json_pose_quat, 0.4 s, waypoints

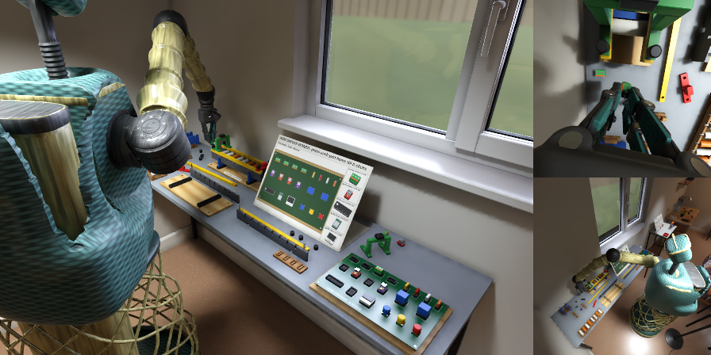R 890 -51 852, 1 0 -100, -68 73 0, 14. Base. Camera -705 -638 1515, 87 16 -47, 18 -98 -1
{"arm": {"position": [0.890, -0.051, 0.852], "rotation": [0.003, -0.367, 0.930, 0.000], "gripper": 0.014}, "base": [0.000, 0.000, 0.000]}

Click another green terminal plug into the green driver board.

{"arm": {"position": [0.856, -0.078, 0.932], "rotation": [0.000, -0.309, 0.951, 0.001], "gripper": 0.000}}
